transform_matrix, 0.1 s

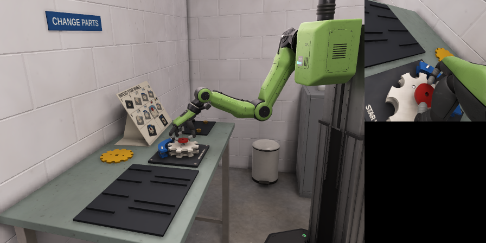R 608 -121 70, 0 5 -100, 100 3 0, 26, tips 16 18 107, 16 75 108, 6 45 63, -10 43 56. Base. Camera 798 1038 512, -16 -95 -29, -98 18 -5
matrix: -0.026 1.000 -0.003 0.608 0.998 0.026 0.052 -0.121 0.052 -0.002 -0.999 0.070; gripper: 0.026; thumb: 0.016 0.018 0.107; index: 0.016 0.075 0.108; middle: 0.006 0.045 0.063; ring: -0.010 0.043 0.056
base: 0.000 0.000 0.000

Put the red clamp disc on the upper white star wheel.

matrix: -0.027 1.000 -0.004 0.608 0.998 0.028 0.052 -0.121 0.052 -0.002 -0.999 0.065; gripper: 0.011; thumb: 0.016 0.024 0.106; index: 0.017 0.069 0.106; middle: 0.007 0.045 0.063
